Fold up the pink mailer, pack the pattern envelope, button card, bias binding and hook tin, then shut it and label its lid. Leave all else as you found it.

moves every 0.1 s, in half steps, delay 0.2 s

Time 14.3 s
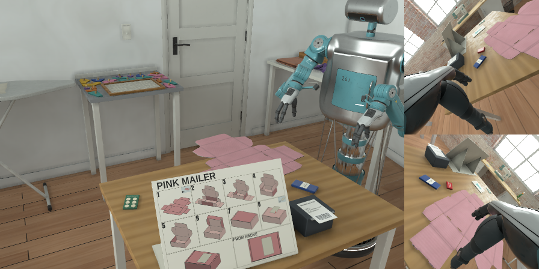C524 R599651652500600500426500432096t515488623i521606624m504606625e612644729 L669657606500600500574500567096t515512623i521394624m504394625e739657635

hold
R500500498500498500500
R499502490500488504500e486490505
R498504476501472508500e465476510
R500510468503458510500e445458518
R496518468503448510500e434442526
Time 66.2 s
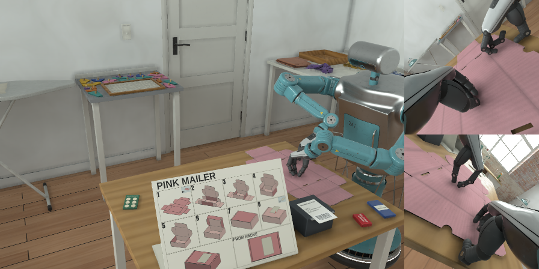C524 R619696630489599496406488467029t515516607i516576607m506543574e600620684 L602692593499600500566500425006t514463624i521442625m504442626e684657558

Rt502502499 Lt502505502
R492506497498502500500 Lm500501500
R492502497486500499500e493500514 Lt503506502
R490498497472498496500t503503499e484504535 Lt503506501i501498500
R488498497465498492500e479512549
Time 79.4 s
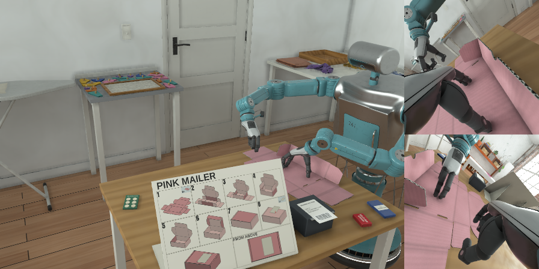C524 R557682623503599488518488402027t516517606i516576607m506543574e593634708 L603693600498600501569502428096t515510623i521395625m504394625e685658558

R484538495
R492518499
R496504500
R498502500500500500500
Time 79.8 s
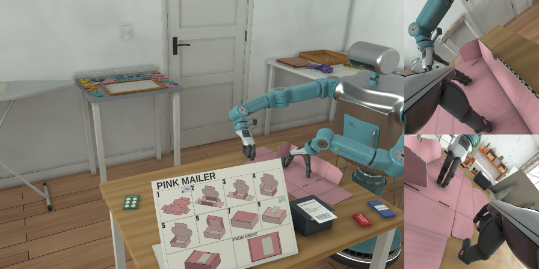C524 R552691621503599488524488404027t516517606i516576607m506543574e596640693 L603693600498600501569502428096t515510623i521395625m504394625e685658558

hold
Lm500499501
hold
hold
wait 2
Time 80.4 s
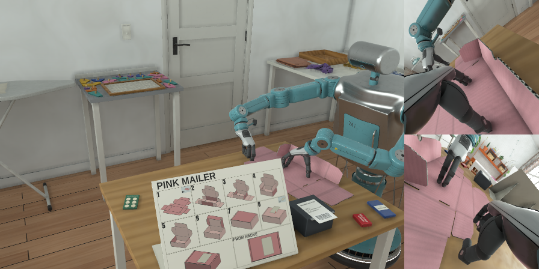C524 R552691621503599488524488404027t516517606i516576607m506543574e596640693 L603693600498600501569503428096t515510623i521395625m504394625e685658558

hold
hold
hold
hold
hold
hold
Lt501498500m499499501
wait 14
Lm499500500
hold
hold
Lt500498501
hold
hold
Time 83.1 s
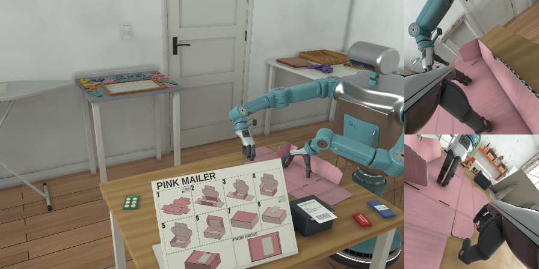C524 R552691621503599488524488404027t516517606i516576607m506543574e596640693 L603693600498600501569502428096t516510622i521395625m504394625e684658558

hold
hold
Lm499500501
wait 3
Lm500499502
hold
hold
R500518496
R501534492
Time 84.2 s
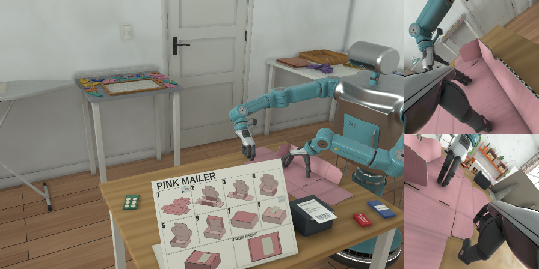C524 R552691621503599488524488404027t516518606i516576607m506543574e596640693 L603693600498600501569503428096t516510623i521395625m504394626e685658558

R503532490
R503520490
R503510490 Lm499499500
R503506492
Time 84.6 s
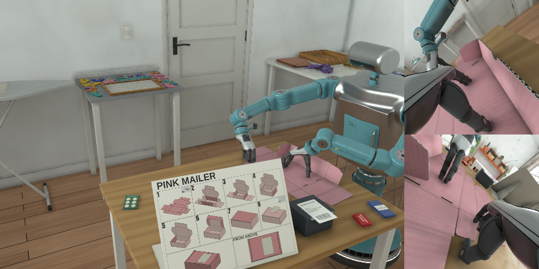C524 R553696620503599488524488404027t516517606i516576607m506543574e597642690 L603693600497600502569503428096t516510623i521395625m504394626e685659558

R504506494
R505506492
Lt501498500
Lm500499500
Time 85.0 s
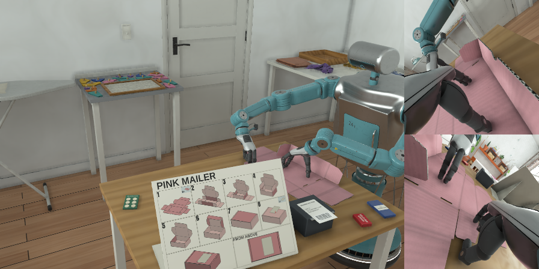C524 R553696619503599489524488404028t515517607i516576607m506543574e598642690 L603693600498600501569503428096t515510623i521395625m504394625e685658558

hold
Rt502502499
hold
hold
hold
Rt502502499
hold
Lm500499501
Rt503503499
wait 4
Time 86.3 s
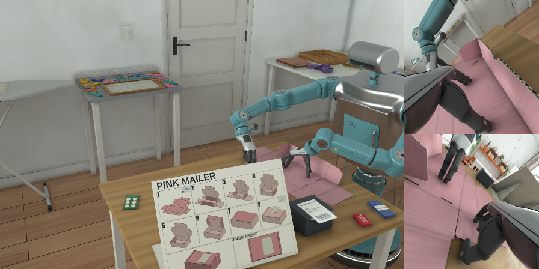C524 R553696619502599489524488404028t516517607i516576607m506543574e598642690 L603693600498600501569502428096t516510622i521395625m504394625e685658558

Lm499499501
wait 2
R504496494488500495500
R504486496478500493500
R502476496471500492500e487510543 Lm500500501
R504470494471500492500e490508537 Lt499498500
R507466490480500493500t502501499
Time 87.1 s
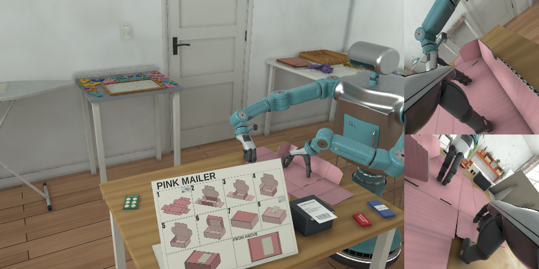C524 R554695619505598481524481405027t516518607i516576607m506543574e597644693 L603693600498600501569502428096t516510622i521395625m504393625e685658558

R511462485486500497500
R517464477 Lm500500501
R518468473 Lm500501501
R522472469
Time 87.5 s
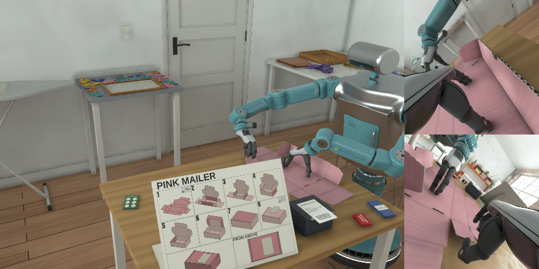C524 R554687617508594467523466409027t517518606i516576607m506543574e595644700 L603693600498600501570502428096t516509622i521395625m504393625e685659558

R522478467t501500500
R524484464t501499500
R524490464500500498500t500498500
R520502469510500501500
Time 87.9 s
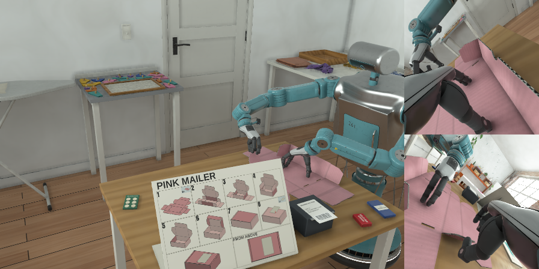C524 R558680612508594466523465409026t517519606i516576607m506543574e595641700 L603693600498600501570502428096t516509622i521395625m504393625e684659558

R514514473520500505500 Lt499498500m500502501
R510520475524500506500t500497500
R510526475524500504500t499497501 Lm501502501
R514530469516500503500t499496501
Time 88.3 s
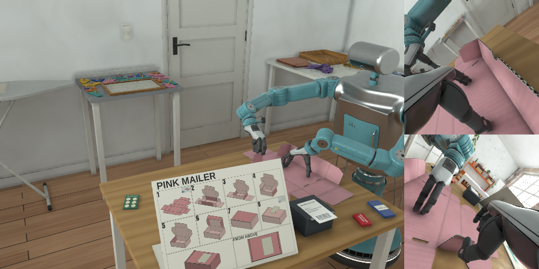C524 R562678606507596472524471407026t517519606i516576607m506543574e595638695 L603693600498600501570502428096t516509622i521395625m504393625e685659558

R522522463e512498469
R524524464t499499500
R520528469 Lm500503501
R516532473
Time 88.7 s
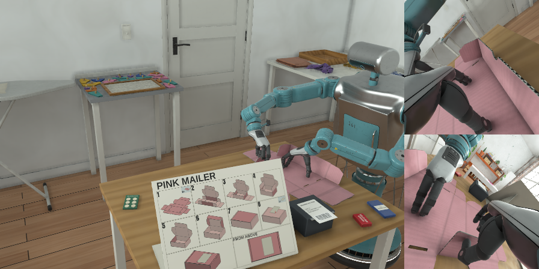C524 R566683600504599484524483404029t516516607i516576607m506543574e598637686 L603693600498600501570502428096t516509622i521395625m504393625e684659558

R513534479
R509536483t500500499
R505532488t500501499
R503522492
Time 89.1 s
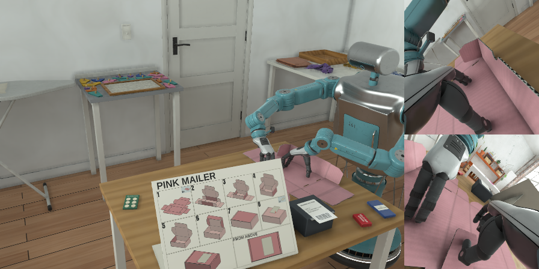C524 R570689594504599484524483404029t516516607i516576607m506543574e601639681 L603693600498600501570502428096t516509622i521395625m504393625e684659558

Lm501503501
hold
R498498502
R493480509 Lm501504502
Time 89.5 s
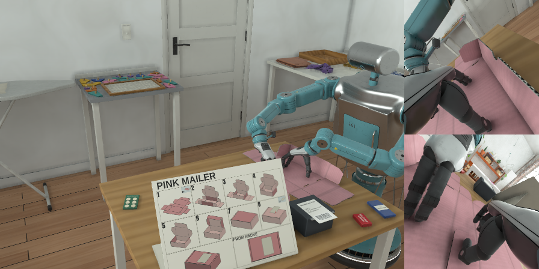C524 R571693593504599483524483404028t516517606i516576607m506543574e602642679 L603693600498600501570502428096t516509622i521395625m504393625e684659558

R485462517
R478452528t501500500 Lt498498501
R472454538 Lm500504501
R463460550
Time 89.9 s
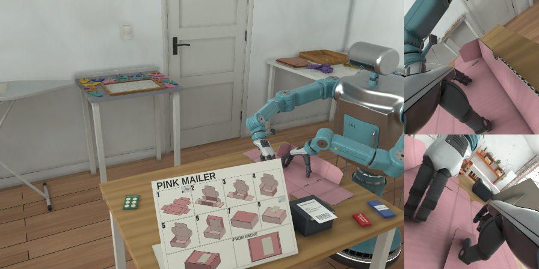C524 R570689594504599483524483404027t516517606i516576607m506543574e600640681 L603693600498600501570502428096t516509622i521395625m504393625e684659558

R460468559500498500500e484478537
R464472570502490500500e486478537 Lt499498500
R473476580506482502500e486480535
R480486590508476501500
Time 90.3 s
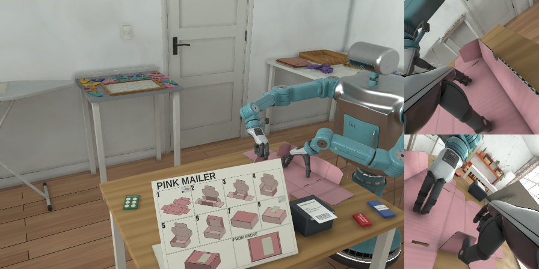C524 R563680605504599483524483405027t517517606i516576607m506543574e597635689 L603693600498600501570502428096t515509623i521395625m504394625e684659558

R488492595506470502500
R500504596504468500500
R508514594502466500500
R512520591502464500500
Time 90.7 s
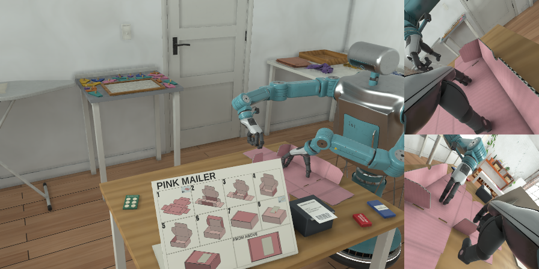C524 R559676624504599488540487409027t517517606i516576607m506543574e594632699 L603693600498600501570502428096t515509622i521395625m504393625e684659558

R514524589502464498500
R517540581502470498500e497512548
R519554569502476498500
R515556545502484500500
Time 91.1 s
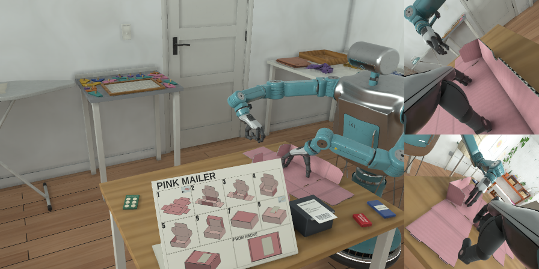C524 R561679643507599490562488422027t517517606i516576607m506543574e593635710 L603693600498600501570502428096t515509622i521395625m504393625e684659558

R509550519 Lm501504502
R504530506
hold
R500502498
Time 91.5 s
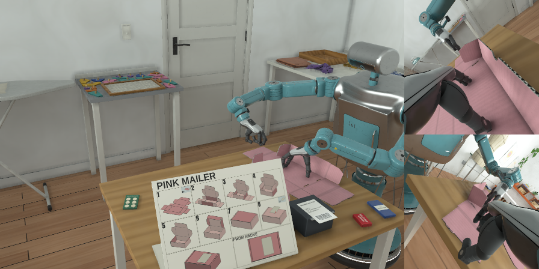C524 R565690654508599492571488430027t517517606i516576607m506543574e593639718 L603693600498600501570502428096t515509622i521395625m504393625e684659558

Lm501504501
hold
hold
Lt500498500
